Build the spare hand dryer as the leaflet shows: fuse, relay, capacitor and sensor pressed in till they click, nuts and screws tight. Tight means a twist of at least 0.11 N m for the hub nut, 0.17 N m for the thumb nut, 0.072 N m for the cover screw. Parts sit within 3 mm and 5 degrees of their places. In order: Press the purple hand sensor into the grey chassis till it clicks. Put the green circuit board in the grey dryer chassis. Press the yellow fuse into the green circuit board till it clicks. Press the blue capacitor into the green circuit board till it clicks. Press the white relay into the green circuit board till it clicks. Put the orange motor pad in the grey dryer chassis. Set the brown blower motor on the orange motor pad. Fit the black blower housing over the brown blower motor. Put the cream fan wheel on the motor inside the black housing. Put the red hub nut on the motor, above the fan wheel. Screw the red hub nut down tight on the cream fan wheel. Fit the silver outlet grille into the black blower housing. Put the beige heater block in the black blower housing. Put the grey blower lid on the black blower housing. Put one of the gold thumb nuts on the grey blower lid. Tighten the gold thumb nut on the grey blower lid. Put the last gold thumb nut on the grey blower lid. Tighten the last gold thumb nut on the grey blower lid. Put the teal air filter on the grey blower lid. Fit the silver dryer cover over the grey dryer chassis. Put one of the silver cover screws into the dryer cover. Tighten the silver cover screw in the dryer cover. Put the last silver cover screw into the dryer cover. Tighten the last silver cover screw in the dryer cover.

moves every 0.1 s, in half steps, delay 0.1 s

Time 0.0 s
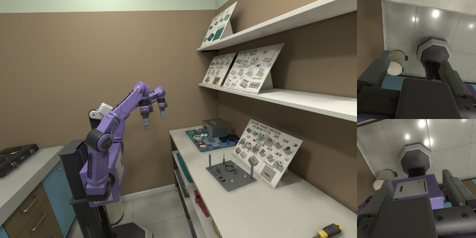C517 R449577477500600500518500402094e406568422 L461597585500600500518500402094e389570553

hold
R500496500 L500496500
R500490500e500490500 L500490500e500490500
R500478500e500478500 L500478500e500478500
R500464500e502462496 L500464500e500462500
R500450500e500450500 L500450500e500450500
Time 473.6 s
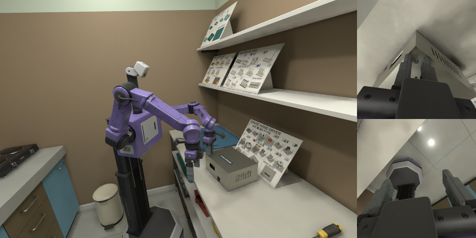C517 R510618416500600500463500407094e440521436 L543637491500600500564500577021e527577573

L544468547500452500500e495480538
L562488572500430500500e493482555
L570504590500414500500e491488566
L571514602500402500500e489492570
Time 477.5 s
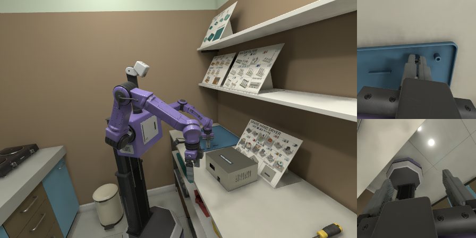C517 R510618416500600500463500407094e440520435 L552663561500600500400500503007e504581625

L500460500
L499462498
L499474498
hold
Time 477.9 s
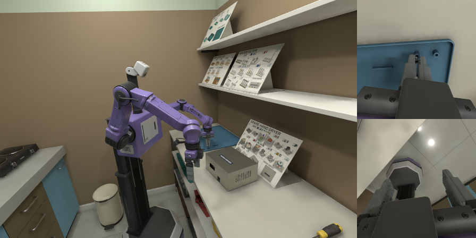C517 R510618416500600500463500407094e440520435 L552658561500600500400500503007e503580626

hold
hold
hold
L522486489500484500500
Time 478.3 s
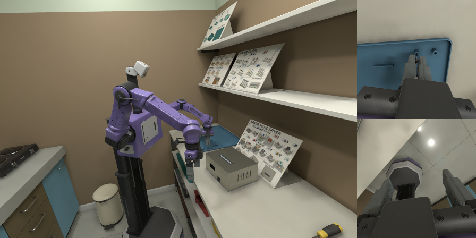C517 R510618416500600500463500407094e440520435 L552657561500600500400500503007e503580626

L546474474500464500500
L578462458500436500500
L600460447502414499500
L612462446502400499500e567468412
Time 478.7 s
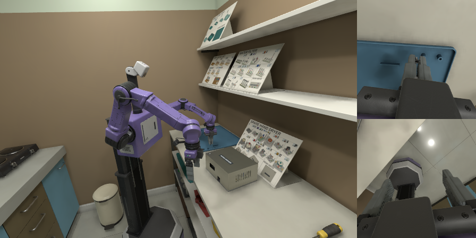C517 R510618416500600500463500407094e440520436 L563652556499600501405500470007e509576619

L614464450502392499500e562474408
L608466462499390498500e553478413
L601468472499388498500e543482420
L593468485499388498500e533480427
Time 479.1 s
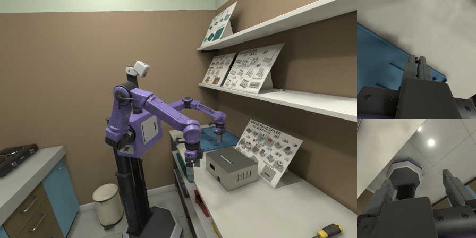C517 R510618416500600500463500407094e440520436 L578647550499600501431500427007e518572605

L584468496500388497500e528484436
L576470509500388497500e520486446
L567468521500388497500e514488458
L556470533502388499500e510488466
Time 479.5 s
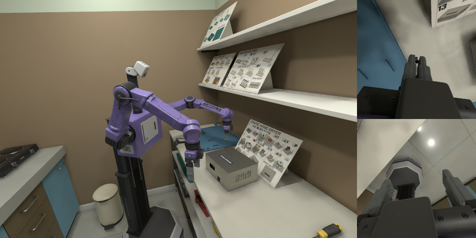C517 R510618416500600500463500407094e440520436 L590643550499600500484500401007e522570596

L548468546500388500500e505488479
L539468558500388500500e500488493
L532468568499388498500
L521468581502388499500
